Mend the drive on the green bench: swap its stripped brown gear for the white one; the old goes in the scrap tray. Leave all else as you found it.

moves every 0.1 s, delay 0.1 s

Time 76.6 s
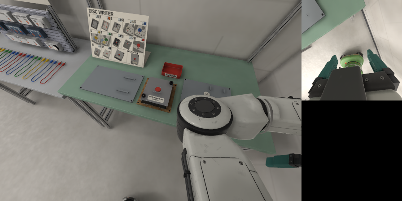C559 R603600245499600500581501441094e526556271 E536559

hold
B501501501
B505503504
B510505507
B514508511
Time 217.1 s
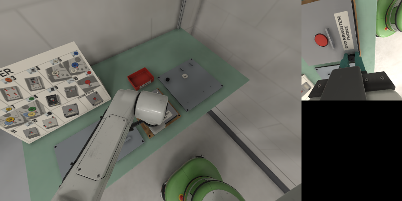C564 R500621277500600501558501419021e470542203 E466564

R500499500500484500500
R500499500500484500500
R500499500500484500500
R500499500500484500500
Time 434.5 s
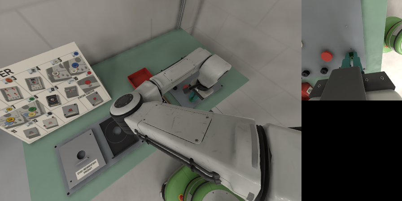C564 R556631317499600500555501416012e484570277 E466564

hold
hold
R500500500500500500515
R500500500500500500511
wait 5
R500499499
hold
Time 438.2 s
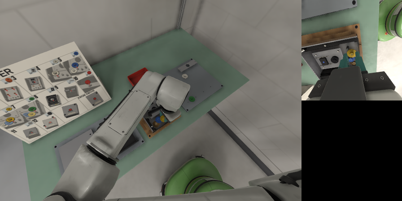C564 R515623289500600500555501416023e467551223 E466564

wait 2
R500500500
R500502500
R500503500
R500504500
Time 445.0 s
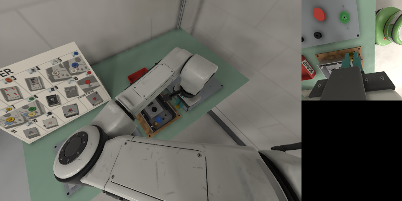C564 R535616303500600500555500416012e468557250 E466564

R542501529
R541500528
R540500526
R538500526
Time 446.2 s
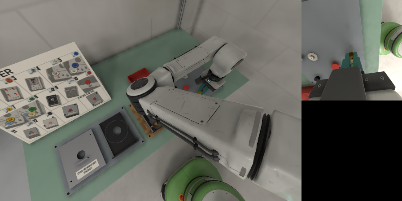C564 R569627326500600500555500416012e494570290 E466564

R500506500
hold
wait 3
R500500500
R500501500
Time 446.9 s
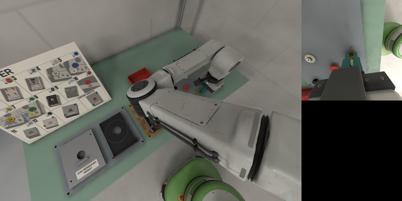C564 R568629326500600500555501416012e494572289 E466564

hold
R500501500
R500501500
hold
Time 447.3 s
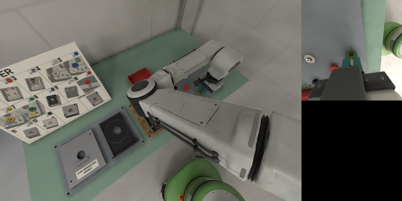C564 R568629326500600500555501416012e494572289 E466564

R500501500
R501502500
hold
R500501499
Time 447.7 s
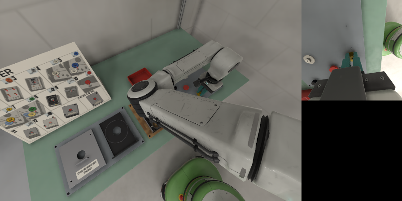C564 R569630326500600500555500416012e494572289 E466564

R500501499
R500501500
R500501500
R500501500
R500501500
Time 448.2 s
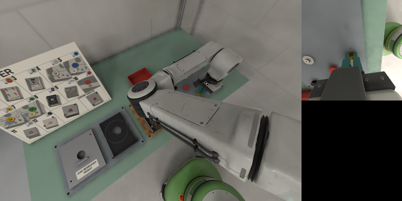C564 R569631326500600500555500416012e494572289 E466564

R500500500
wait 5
R500500500500500500514
R500500500500500500511
hold
hold
hold
R500499500
hold
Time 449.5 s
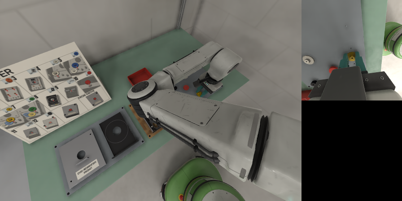C564 R569631326500600500555500416023e494572289 E466564

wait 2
R501495500
R501490500
R500484500
R499479499
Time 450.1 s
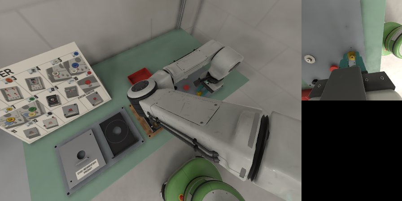C564 R569629326500600500555501416023e494572289 E466564

R495475497
R488475492
R477483485
R467493478
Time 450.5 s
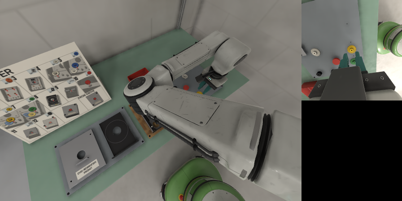C564 R566619324500600501555501416023e491568290 E466564

R461498475
R460499475e470489457
R460499475
R460500475
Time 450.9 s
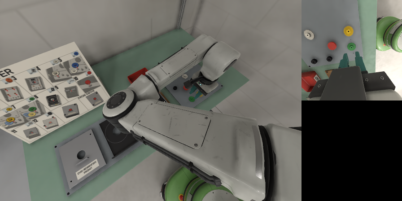C564 R551617315500600501555501416023e480565274 E466564

R460500475
R461499475
R460499475
R460499475
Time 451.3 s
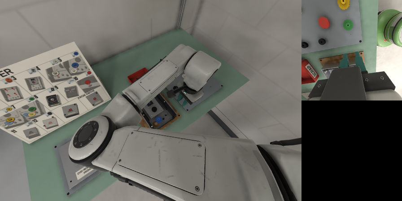C564 R535617305500600501555501416023e470559253 E466564

R462498476
R465498477
R468499480
R471502482
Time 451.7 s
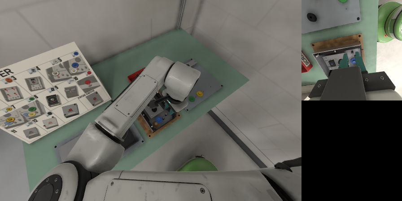C564 R519617295500600501555501416023e466552231 E466564

R478508485
R485514490
R493516495
R498514498
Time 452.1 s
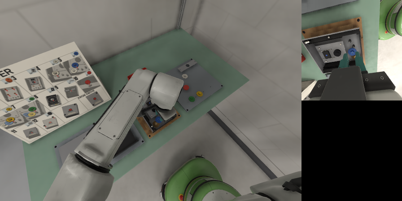C564 R509620289500600500555500416023e467548219 E466564

R500511499
R500507500
hold
R501501500
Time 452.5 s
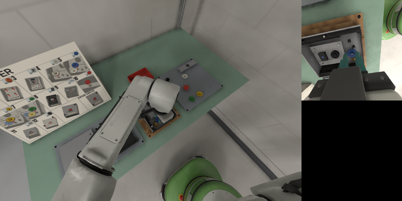C564 R508625288500600500555500416023e468550218 E466564

hold
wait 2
R500500500
R500502500
R501504500
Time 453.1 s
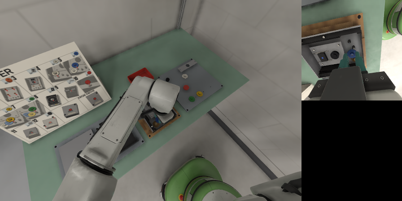C564 R509625288500600500555500416023e468551218 E466564

R501505500
R500505500
R499505499
R499504499
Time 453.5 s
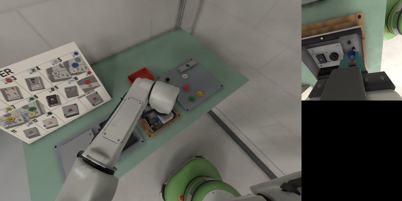C564 R509627288500600500555500416023e468552218 E466564

R500502500
R501501500
R501501500
R500501500
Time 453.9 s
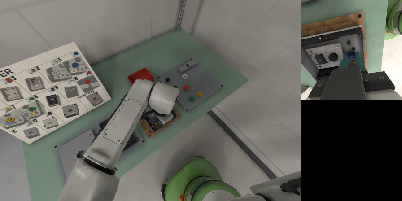C564 R509628288500600500555500416023e469552218 E466564

R500501500
R501501500
R501501500
R500501501
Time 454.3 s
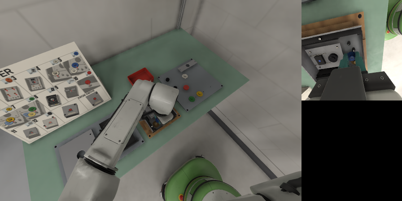C564 R509629288500600500555500416023e469553218 E466564

hold
R500500500
hold
hold
R500500500500500500494
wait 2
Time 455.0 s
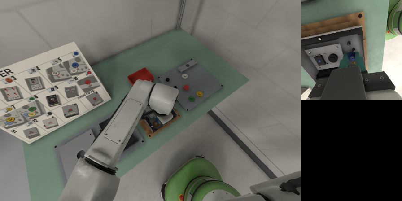C564 R509629288500600500555500416023e469553218 E466564

hold
R500500500500500500494
hold
R500500500500500500496
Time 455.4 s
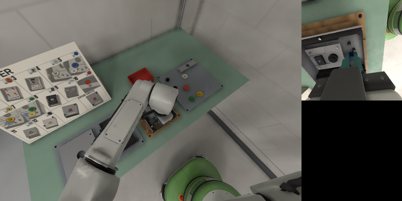C564 R509629288500600500555500416013e469553218 E466564

hold
R500500500500500500496
R500500500500500500504
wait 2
R500499500
R500498500
R500497500
hold
R500498500
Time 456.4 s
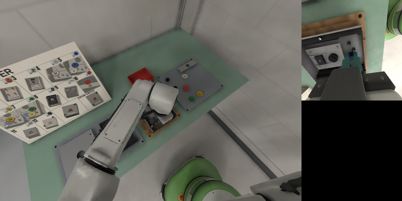C564 R509629288500600500555500416012e469553218 E466564

R500497500
R500497500
R500497500
R500497500
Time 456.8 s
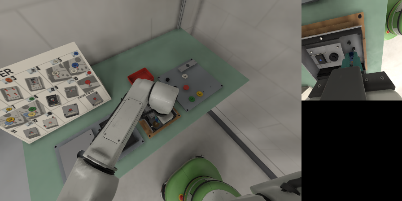C564 R509628288500600500555500416012e468552218 E466564

R500497500
R500498500
R500498500
R500496500
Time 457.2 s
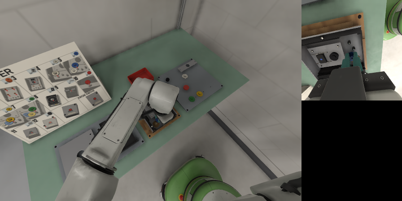C564 R509627288500600500555500416012e468552218 E466564

R500495500
R500494499
R501495499
R501495500
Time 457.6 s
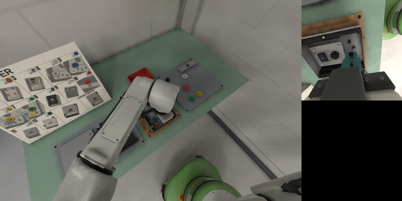C564 R509625288500600500555500416012e468551218 E466564

R501495501
R500494500
R500494500
R500496500
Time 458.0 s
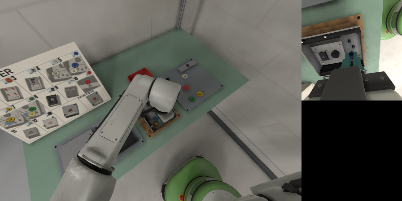C564 R509623288500600500555500416012e468550218 E466564

R500498500
hold
hold
hold
R502496501
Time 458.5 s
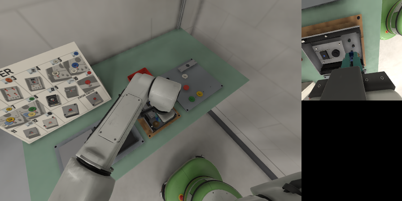C564 R509622288500600500555500416012e467549218 E466564

R504492503
R508488506
R512488510
R517491517
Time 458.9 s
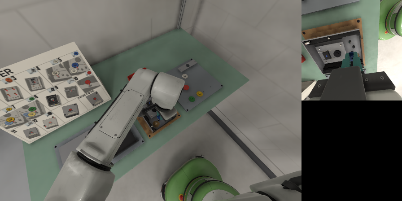C564 R511618290500600500555500416012e467549220 E466564

R522496523
R527500529
R531501533e503513554
R533501534
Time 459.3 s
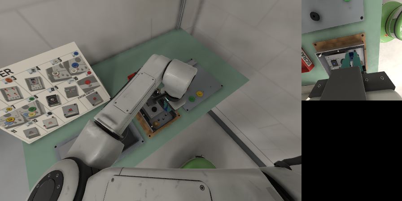C564 R521617300500600500555500416012e466553235 E466564

R533500533
R532500531
R531500530
R528503527
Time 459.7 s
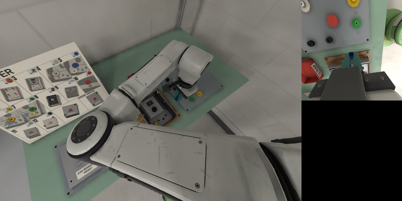C564 R534617313500600500555500416012e470558258 E466564

R524506524
R516513516
R509519509
R503520504
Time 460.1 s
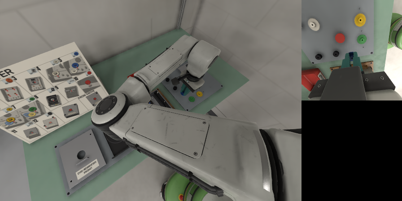C564 R543621322500600500555500416012e477562272 E466564

R500517501
R500513500
R500510500
hold
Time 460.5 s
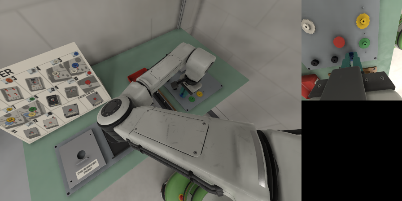C564 R543628323500600500555500416012e479566271 E466564

hold
hold
R500500500
R500501500
hold
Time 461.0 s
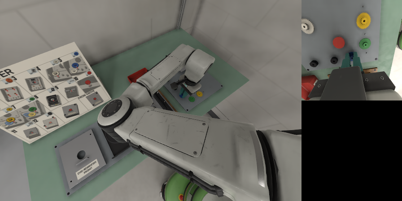C564 R543629323500600500555500416012e479566271 E466564

R501501500
R501502500
hold
R500501500
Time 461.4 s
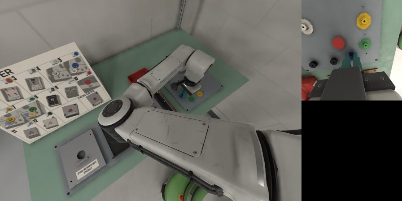C564 R543630323500600500555500416012e479567271 E466564

R500501500
hold
R500501500
R500501500
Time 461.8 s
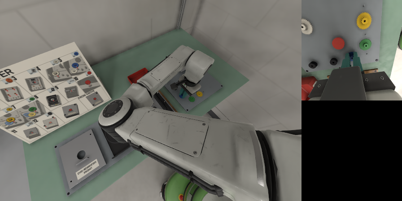C564 R543630323500600500555500416012e479567271 E466564

R500502499
hold
R500501500
R500500500
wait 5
R500500500500500500515
R500499500500500500511
hold
